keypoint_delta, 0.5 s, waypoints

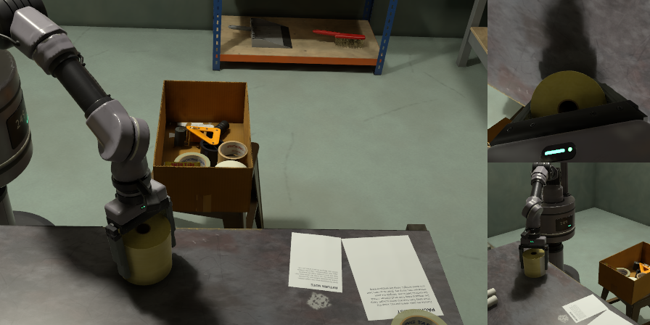R -139 910 820, 13 99 -11, -68 0 -73, 103. Camera 1697, 3 63 77, 100 -5 0

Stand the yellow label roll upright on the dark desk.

R495484490494500494510500506
